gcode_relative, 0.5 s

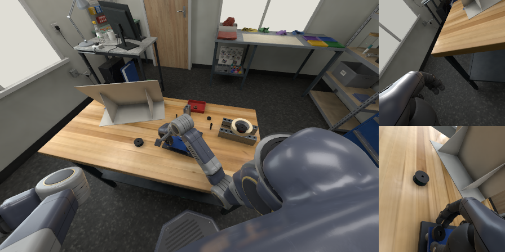R 489 -128 865, -1 -1 -100, 96 28 -1, 33, tips 15 23 124, 24 71 126, 7 70 125, -10 40 64, -22 39 57. L 410 472 944, 0 0 -100, -100 -1 0, 73, tips 15 -3 125, 24 -91 126, 6 -91 126, -10 -40 66, -21 -39 60. Base. Head -30 50. Camera 100 -37 1438, 56 -32 -76, -50 -87 0

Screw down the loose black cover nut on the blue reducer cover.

T1 G91 G1 X-1.1 Y0.3 Z0.0 A0.2 B0.0 C58.3 S32.7
T1 M100 (middle) -1.0 0.3 0.0
T1 M100 (ring) 0.1 0.1 1.1
T1 M100 (little) 0.4 0.1 2.3
T2 G91 G1 X0.0 Y0.0 Z0.0 A0.0 B0.0 C0.0 S73.0
